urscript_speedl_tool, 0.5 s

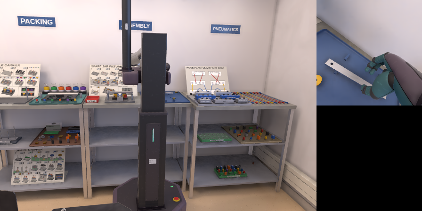R 40 407 2200, 0 100 0, -15 0 99, 34, tips 15 22 125, 24 71 126, 7 71 126, -10 40 66, -22 39 60. Base. Camera 472, 1 25 97, 100 -3 0

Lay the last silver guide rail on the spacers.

speedl(in_tool([0.002, -0.001, 0.070, 0.00, 0.00, 0.00]), a=5)
rq_move(166)
set_thumb([0.000, 0.000, 0.000])
set_index([0.000, 0.000, 0.000])
set_middle([0.000, 0.000, 0.000])
set_ring([0.000, 0.000, 0.000])
set_little([0.000, 0.000, 0.000])
set_base([0.000, 0.000, 0.000])
